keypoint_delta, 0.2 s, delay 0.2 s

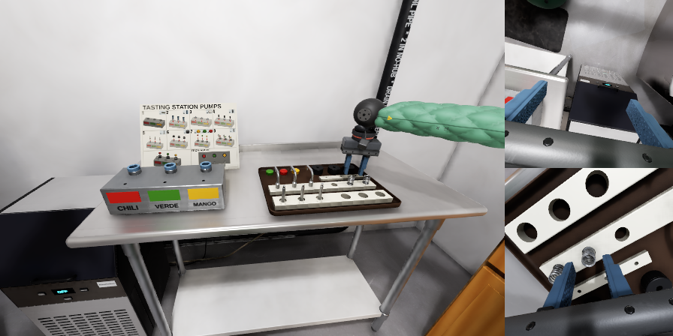R 367 339 629, 0 100 0, -98 0 21, 38. L -556 142 279, 0 100 0, -99 0 -10, 110. Base. Head -6 27. Camera 1343, 0 46 89, 100 0 0

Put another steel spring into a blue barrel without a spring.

R501523501 L500500500 B500500500 E501500
